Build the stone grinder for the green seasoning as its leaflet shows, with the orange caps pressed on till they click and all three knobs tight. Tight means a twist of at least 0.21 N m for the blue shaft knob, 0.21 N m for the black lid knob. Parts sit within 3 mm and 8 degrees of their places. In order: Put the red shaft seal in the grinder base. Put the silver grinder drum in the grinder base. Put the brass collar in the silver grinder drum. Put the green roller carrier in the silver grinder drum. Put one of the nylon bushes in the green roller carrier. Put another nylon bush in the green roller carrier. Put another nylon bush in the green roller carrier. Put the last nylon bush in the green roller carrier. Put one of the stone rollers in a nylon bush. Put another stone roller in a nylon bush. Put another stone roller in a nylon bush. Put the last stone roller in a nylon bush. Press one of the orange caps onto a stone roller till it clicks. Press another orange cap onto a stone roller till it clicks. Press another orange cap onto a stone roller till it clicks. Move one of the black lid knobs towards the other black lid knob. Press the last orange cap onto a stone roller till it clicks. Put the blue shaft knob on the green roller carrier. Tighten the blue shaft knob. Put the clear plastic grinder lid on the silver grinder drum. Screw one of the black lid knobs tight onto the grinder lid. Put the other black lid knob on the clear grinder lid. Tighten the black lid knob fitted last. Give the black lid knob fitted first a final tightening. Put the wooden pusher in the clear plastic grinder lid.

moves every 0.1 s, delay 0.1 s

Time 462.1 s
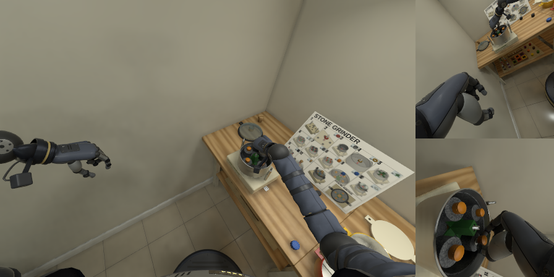C549 R571661370544584532442499582007t515531624i516561625m507545563r490543556l478542551e589626261 L410615315501600500424501435018t515477624i515429625m506457574r490459566l479461560e363545231 E500549

Rt501507498i501493498
R499501500t501504499i501496499m500500501l501499500
R499501500t500503499i500497499m500500503r500499502l501499501
R499501500m500500504r500499503l501499502
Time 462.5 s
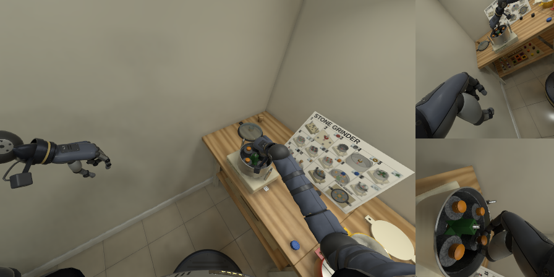C549 R571662370544584532442499582008t515530624i516561625m507545563r490543556l478542551e588626261 L410615314501600500424500435018t515477624i515429625m506457574r490459566l479461560e363545231 E500549

R500502500
R500502500l500499502
R500502500
hold
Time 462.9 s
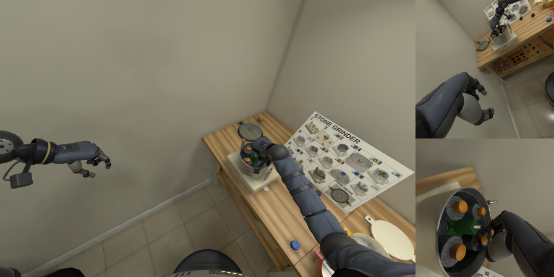C549 R571662370544584532442499582008t515530624i515561625m507544566r490542559l479541553e588626260 L410615315501600500424500435018t515477624i515429625m506457574r490459566l479461560e363545231 E500549

R500502500
Rt502505499
R500502500t502506499i500495499
R500503500t503507499i501494499m499500499r500500499l500501499
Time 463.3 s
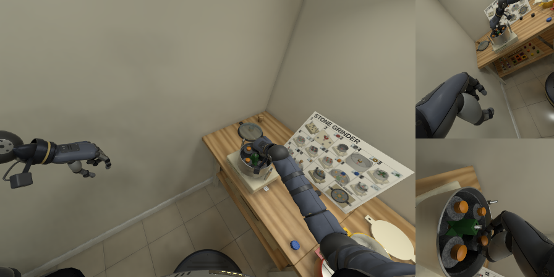C549 R571663370544584532442499582008t514530624i515561625m507544566r490542559l478540554e588626261 L410615315501600500424500435018t515477624i515429625m506457574r490459566l479461560e363545231 E500549

Rt502508498m500500498r500501498l501501498
Rt502509498i501493498m500500497
R500502500499500499500t503509498i501492498r500501498l500501498
hold
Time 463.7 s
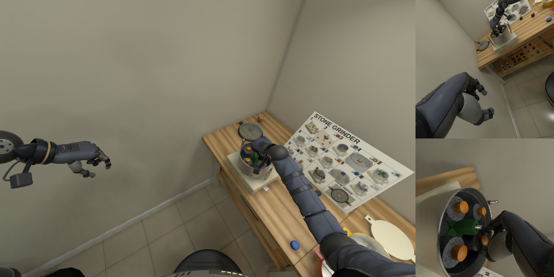C549 R571663370544583533442499582008t514530624i516561625m507544564r490543558l479541552e588626261 L410615315501600500424500435018t515477624i515429625m506457574r490459566l479461560e363545231 E500549

Rm500501499
hold
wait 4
R501501500
hold
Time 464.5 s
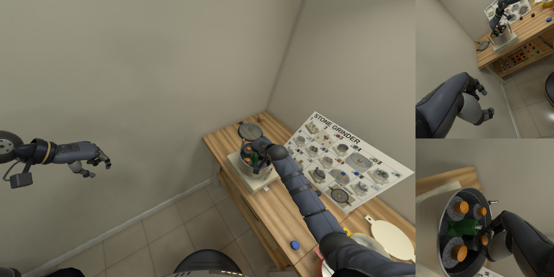C549 R571663370545583532442500582008t514530624i515561625m507545563r490543556l478542551e588626261 L410615315501600500424500435018t515477624i515429625m506457574r490459566l479461560e363545231 E500549

hold
R500500500
hold
hold
hold
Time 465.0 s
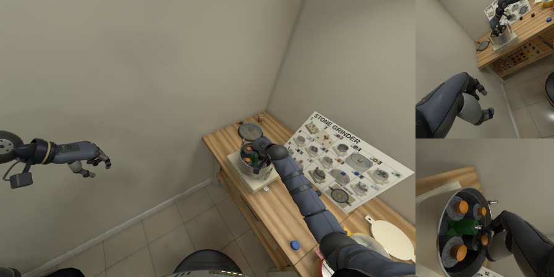C549 R571663370545583532442500582008t515530624i515561625m507545563r490543556l478542551e588626261 L410615315501600500424500435018t515477624i515429625m506457574r490459566l479461560e363545231 E500549

hold
R500501500500500501500
R501500500499500502500
R501500501498500503500
R501500501498500505500
R501500501497500506500t502506499i500495499
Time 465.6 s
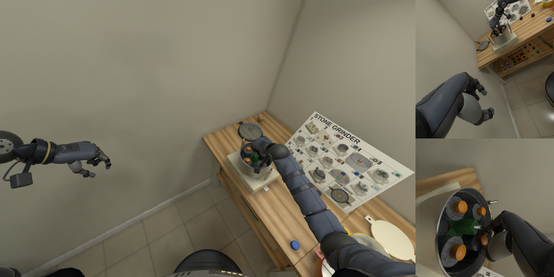C549 R571662370543585531442500582008t515531624i515561625m507545563r490543556l478542551e589626261 L410615315501600500424500435018t515477624i515429625m506457574r490459566l479461560e363545231 E500549

R502500501496500506500t502503499i500498499m500499502r500500501l501500501
R502500501496500506500m500499503r500499502l501499502
R502500501497500507500m500499503
R502499501497500507500m500500503r500499502l500499502
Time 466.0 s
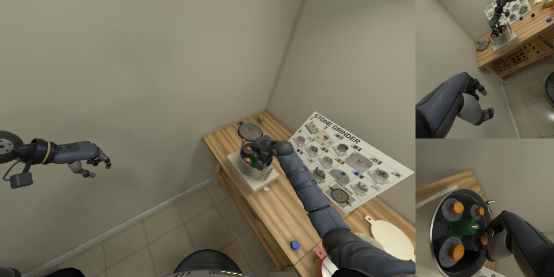C549 R571662370534590526442498582008t516530624i515562625m507544565r490542558l479541553e591624263 L410615315501600500424500435018t515477624i515429625m506457574r490459566l479461560e363545231 E500549

R502499501496500507500
R502500501496500507500
R501499501497500507500
R501499501497500507500t499503499
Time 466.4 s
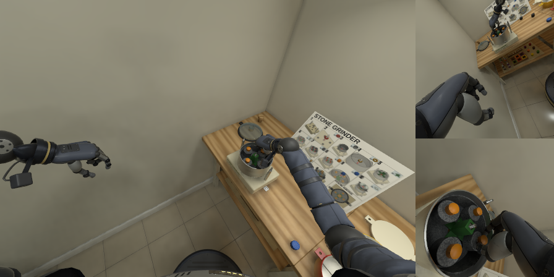C549 R571662370525594521443497582008t517530624i515562625m507544567r490542559l478540554e592623265 L410615314501600500424500435018t515477624i515429625m506457574r490459566l479461560e363545231 E500549

R502499500497500507500
R501499500497500506500
R501500501497500505500
R501500501498500504500
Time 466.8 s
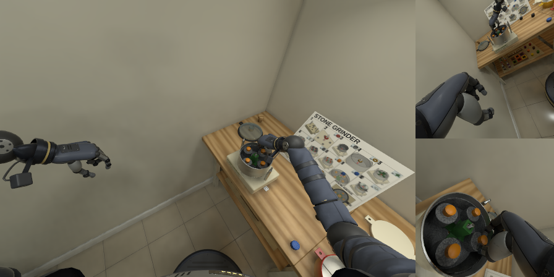C549 R572662370516597517443495582008t516530624i515562625m507544567r490542559l478540554e593621266 L410615315501600500424500435018t515477624i515429625m506457574r490459566l479461560e363545231 E500549

hold
R500500500499500501500
hold
hold
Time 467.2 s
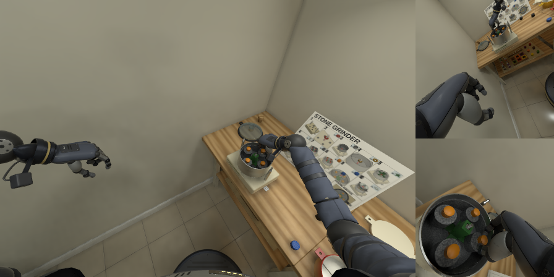C549 R572662370512598515443495582008t516530623i515562625m507544567r490542559l478540554e594621267 L410615314501600500424500435018t515477624i515429625m506457574r490459566l479461560e363545231 E500549

hold
hold
R500501500
R500502500
R500503499
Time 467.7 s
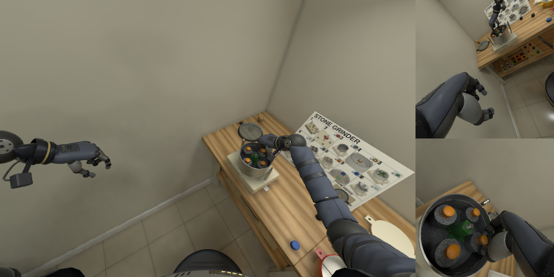C549 R572662370512598514443495582008t516530623i515562625m507544567r490542559l478540554e593621267 L410615315501600500424500435018t515477624i515429625m506457574r490459566l479461560e363545231 E500549

R500503499
R500503500
R500503500
R500500500t501504500i501495499
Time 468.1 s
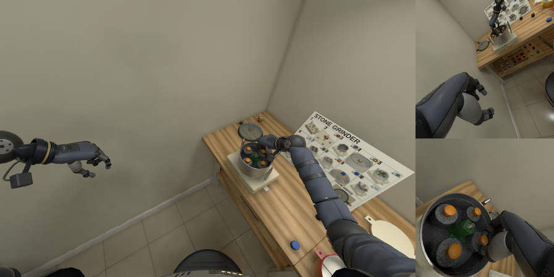C549 R572663370512598515443495582008t515530623i515562625m507544567r490542559l478540554e593621267 L410615315501600500424500435018t515477624i515429625m506457574r490459566l479461560e363545231 E500549

Ri501494499
Rm499500499
Rt501505499r499500499l500500499
hold
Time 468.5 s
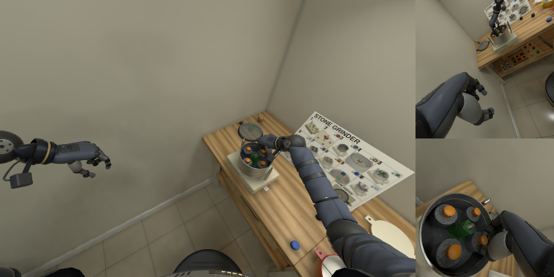C549 R572663370512598514443495582008t515530624i516561625m506544567r490542559l478540554e593621267 L410615314501600500424500435018t515477624i515429625m506457574r490459566l479461560e363545231 E500549

hold
Ri500495499
Rt500502500i500498500
Rt500499500i500501500
Rt500498500i500502500
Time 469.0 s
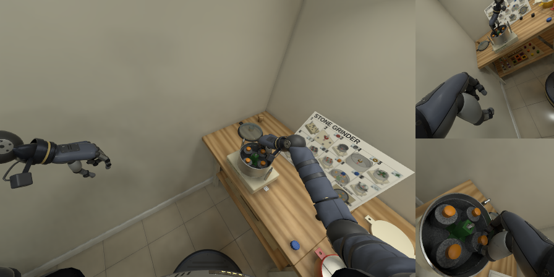C549 R572663370512598514443495582008t515530624i515562626m506544566r490542559l478540553e593621267 L410615315501600500424500435018t515477624i515429625m506457574r490459566l479461560e363545231 E500549

Rt500496500i500503500
Rt500495500i500504500
Rt500494500i500506499m500499503r500500502l501499502
Rt500494500i499506499m500498504l501498503
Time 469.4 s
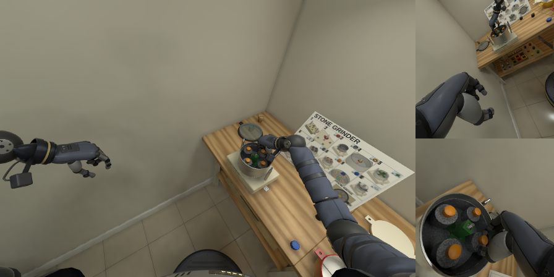C549 R572663370512598514443495582013t515527624i516566626m506544566r490542559l478540553e593621267 L410615315501600500424500435018t515477624i515429625m506457574r490459566l479461560e363545231 E500549

Ri499503500m500499504l501498503
Rm500499503r500500502l500499502
Rt500502500i500499500m500500502l500500502
Rm500500502r500500502
Rr500500502l501500502
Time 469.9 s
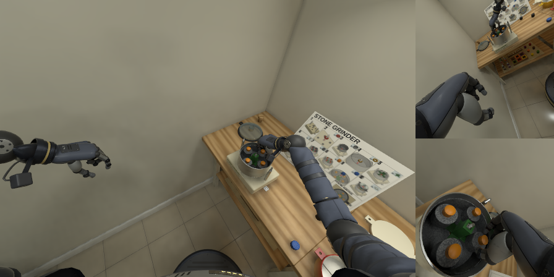C549 R572663370512598514443495582019t515522624i515570625m506542571r490541562l479538557e593621267 L410615314501600500424500435018t515477624i515429625m506457574r490459566l479461560e363545231 E500549

R500499500m500501502r500500502
R500498500r500500502
R501497500499500501500l500501501
R501496500498500502500m500501501r500499501
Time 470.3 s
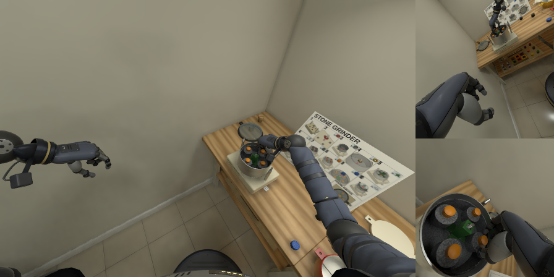C549 R572663370512598514443495582017t515524624i515569625m506543573r490541565l479538559e593621267 L410615314501600500424500435018t515477624i515429625m506457574r490459566l479461560e363545231 E500549

R501495501497500503500
R501495501495500504500r500499501
R502494501495500504500
R501494502495500504500
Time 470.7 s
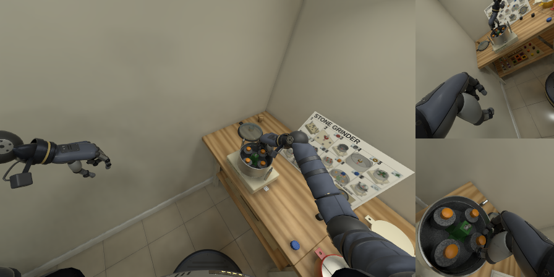C549 R572661370506600508443497582017t515524624i515569625m506544574r490540566l479539560e594619270 L410615314501600500424500435018t515477624i515429625m506457574r490459566l479461560e363545231 E500549

R501495501495500504500
R501495501496500504500
R501496501497500503500
R501498501498500502500
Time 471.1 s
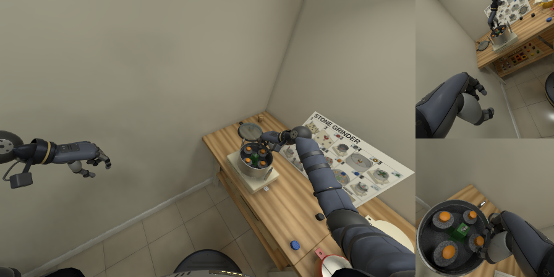C549 R572659370501600502444499583017t515524624i515569625m506544574r490540566l479539560e594617273 L410615314501600500424500435018t515477624i515429625m506457574r490459566l479461560e363545231 E500549

R500499500
hold
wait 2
Rt500504500i500496500
hold
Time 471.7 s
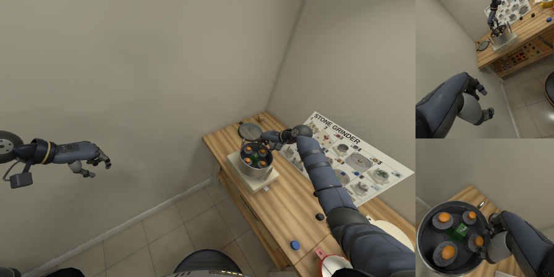C549 R572658370500600501444499583017t515524624i515569625m506544574r490540566l479539560e594617274 L410615314501600500424500435018t515477624i515429625m506457574r490459566l479461560e363545231 E500549

Ri500496500
Rt500503500i500496500
Rt500503500i500496500
Ri500496500
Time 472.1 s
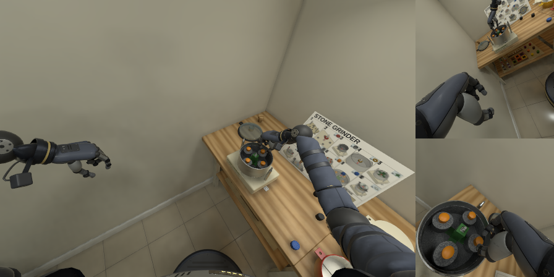C549 R572658370500600501443499583010t515529624i515564625m506544574r490540566l479539560e594617274 L410615314501600500424500435018t515477624i515429625m506457574r490459566l479461560e363545231 E500549

Rt499503500i500495500
Rt500503500i501495500
Rt500503500i501495500
Rt500503500i501495500
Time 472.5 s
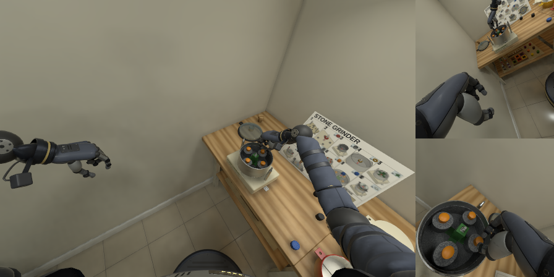C549 R572658370500600501443499583004t515533624i516558625m506544574r490540566l479539560e594617274 L410615314501600500424500435018t515477624i515429625m506457574r490459566l479461560e363545231 E500549

Rt500503500i500495500
Rt500503500i500495500
Rt500504501i500496500
Rt500504500
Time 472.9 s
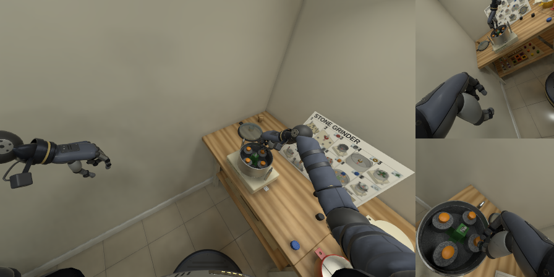C549 R572658370500600501443499583000t515536624i516553626m506544574r490540566l479539560e594617274 L410615314501600500424500435018t515477624i515429625m506457574r490459566l479461560e363545231 E500549

Rt500505500
Rt500502499i500498499
R500501500t500507498i501493498m500500499r500500499l500500499
Rt501514495i502487495m500500497r500500497l500500497
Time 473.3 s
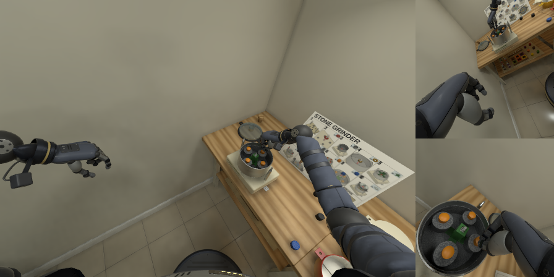C549 R572658370500600501444499583000t515538625i517549625m506544574r490540566l479539559e594617274 L410615314501600500424500435018t515477624i515429625m506457574r490459566l479461560e363545231 E500549

R500502500t501516495i502488495
R500503499t502519493i503484493m500500497r500500497l501500497
R500504499m500500497r500500497l501501498
R500500500m500500497l501501498
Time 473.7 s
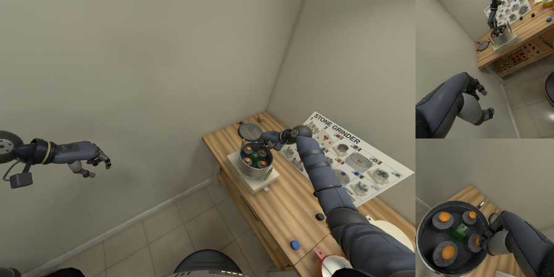C549 R572659371500600501444499583000t514540624i517549625m506544571r490540562l479539556e594617274 L410615315501600500424500435018t515477624i515429625m506457574r490459566l479461560e363545231 E500549

Rm500500497r500500497l500500498
Rm500500497l500500498
Rt502516494m500500497r500501497l500500498
Rt502510497i502489496m500500497l500501498
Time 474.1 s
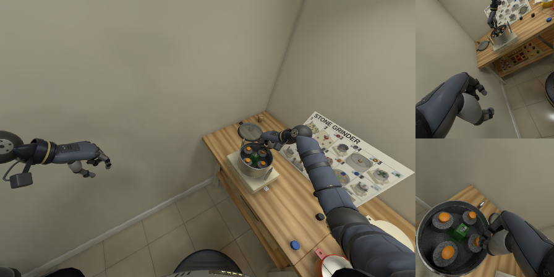C549 R572659371500600501443499583000t514540624i517549625m506544567r490540559l479540553e594617274 L410615314501600500424500435018t515477624i515429625m506457574r490459566l479461560e363545231 E500549

Rt501508498i501492497m500500499r500502500l500501500
Ri500494498m500500502r500501501l500500501
R500503499t501504499i500499500m500500504r500500503l500499503
R500506499t501503499i500501500m500500505r500499504l501499504
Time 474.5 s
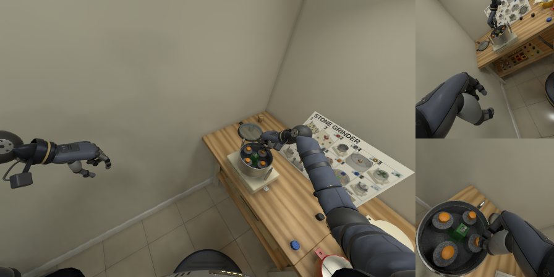C549 R572659371500600501444499583000t514539625i517550625m506544567r490542559l478540554e594617274 L410615315501600500424500435018t515477624i515429625m506457574r490459566l479461560e363545231 E500549

R500508499t502510497i502490496
R500510500499500500500m500500501r500500501l500500501
R500512500
R500514499m500500499r500500499l500500499
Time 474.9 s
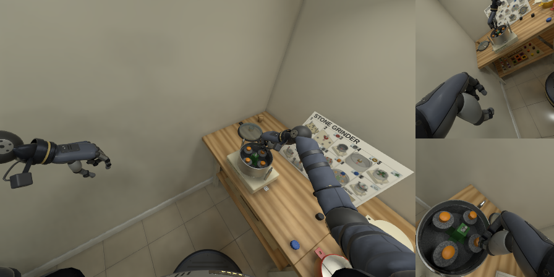C549 R572659371500600501444499583000t514538625i518548624m506544570r490541562l479540556e594617275 L410615315501600500424501435018t515477624i515429625m506457574r490459566l479461560e363545232 E500549

R501516499
R501517499t502511497
R501518499
R501519500
hold
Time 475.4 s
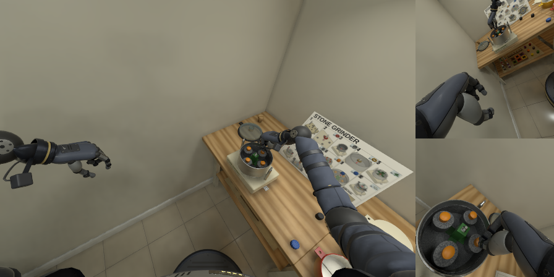C549 R573660372500600502444499583000t514538625i518547624m506544569r490541561l479539556e594617276 L411615315501600500424501435018t515477624i515429625m506457574r490459566l479461560e364545232 E500549

R501519499
hold
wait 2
R501505501t502508498i500496499
R501505500t501496499i498511502m500500502r500500502l500500502
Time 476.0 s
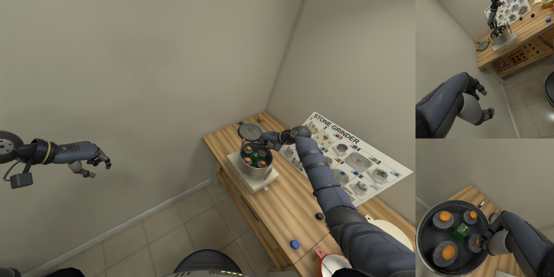C549 R573659372501600501444499583000t514538625i518547624m506544569r490541561l479539556e594617276 L411615315501600500424501435018t515477624i515429625m506457574r490459566l479461560e364545232 E500549

R501494500499500501500t501482500i497524502m500500504l500500503
R501482496t501478499i498527501m500500505r500500503l500500504
R502474490500501501500i499526499l500500502
R505476481500503500500i500512498r500500502
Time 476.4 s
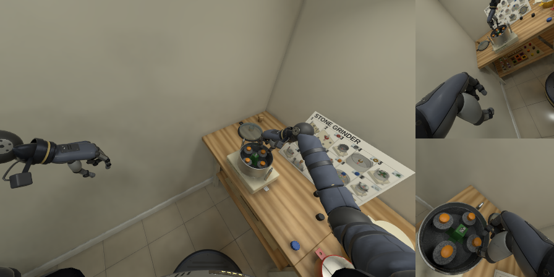C549 R572654369500600499444500583022t515521625i515571626m506544574r490541564l479539559e595616274 L410615314501600500424500435018t515477624i515429625m506457574r490459566l479461560e363545230 E500549

R508487471499505500500i500503499
R511496464499507500500
R512501459500507500500
R513502459500507501500
